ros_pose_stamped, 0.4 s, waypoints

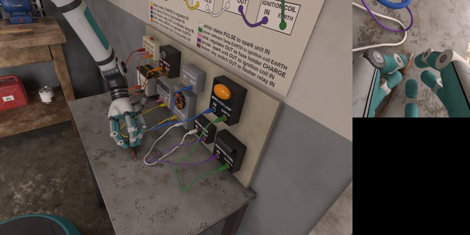R 510 -240 45, -24 -64 -73, -81 54 -21, 27, tips 0 -22 147, 20 -7 147, 13 17 147, -13 18 147, -21 -7 146. Base. Camera 216 -711 553, 59 55 -59, 71 -70 5
pose: {position: {x: 0.5101, y: -0.2404, z: 0.0447}, orientation: {x: 0.403, y: -0.838, z: 0.256, w: 0.265}}
gripper: {position: 0.0273}
thumb: {thumb_x: 0.0000, thumb_y: -0.0216, thumb_z: 0.1467}
index: {index_x: 0.0203, index_y: -0.0068, index_z: 0.1465}
middle: {middle_x: 0.0128, middle_y: 0.0174, middle_z: 0.1468}
ring: {ring_x: -0.0126, ring_y: 0.0178, ring_z: 0.1469}
little: {little_x: -0.0206, little_y: -0.0068, little_z: 0.1463}
base: {forward: 0.0000, left: 0.0000, turn_left: 0.000}

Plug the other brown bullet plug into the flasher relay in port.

pose: {position: {x: 0.5097, y: -0.2426, z: 0.0190}, orientation: {x: 0.398, y: -0.840, z: 0.254, w: 0.267}}
gripper: {position: 0.0263}
thumb: {thumb_x: 0.0000, thumb_y: -0.0211, thumb_z: 0.1467}
index: {index_x: 0.0196, index_y: -0.0061, index_z: 0.1465}
middle: {middle_x: 0.0122, middle_y: 0.0173, middle_z: 0.1468}
ring: {ring_x: -0.0131, ring_y: 0.0169, ring_z: 0.1465}
little: {little_x: -0.0199, little_y: -0.0061, little_z: 0.1463}
base: {forward: -0.0001, left: 0.0000, turn_left: 0.000}
